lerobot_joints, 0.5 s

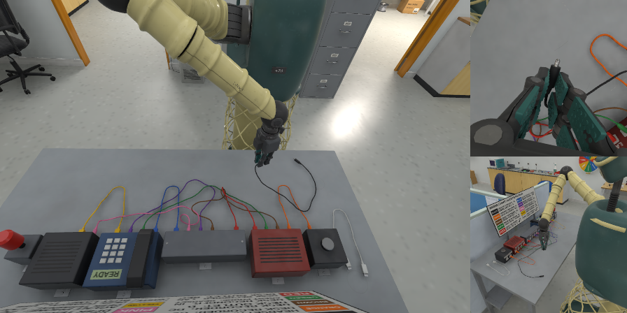R joints 120 27 43 132 -90 -49 -19, 504 -70 949, 0 0 -100, 92 39 0, 11. Torso joints 734. Base. Camera 1024 -234 1593, -64 7 -77, 3 100 6
{"j1.pos": 119.6, "j2.pos": 27.0, "j3.pos": 43.2, "j4.pos": 132.5, "j5.pos": -89.7, "j6.pos": -49.4, "j7.pos": -18.9, "grip.pos": 10, "t1.pos": 734.4, "forward.pos": 0.0, "left.pos": 0.0, "turn_left.pos": 0.0}

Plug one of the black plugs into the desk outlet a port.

{"j1.pos": 121.3, "j2.pos": 30.9, "j3.pos": 40.3, "j4.pos": 131.9, "j5.pos": -89.1, "j6.pos": -49.4, "j7.pos": -2.7, "grip.pos": 0, "t1.pos": 735.6, "forward.pos": 0.0, "left.pos": 0.0, "turn_left.pos": 0.0}
